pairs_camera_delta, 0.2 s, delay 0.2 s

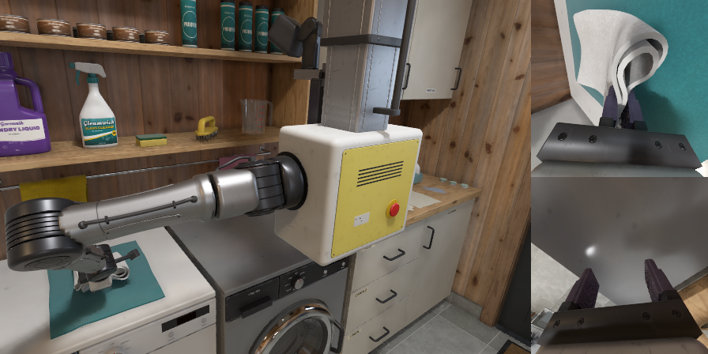R 116 134 1281, -24 92 30, 1 -31 95, 71. L -502 304 937, -42 48 77, 38 86 -34, 10. Base. Camera 653, 4 -95 -31

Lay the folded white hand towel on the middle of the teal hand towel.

R: position x=+0 y=+0 z=+0 | L: position x=+10 y=+26 z=-9 rotation rx=+0.5 ry=+0.0 rz=+0.3 grip=-10
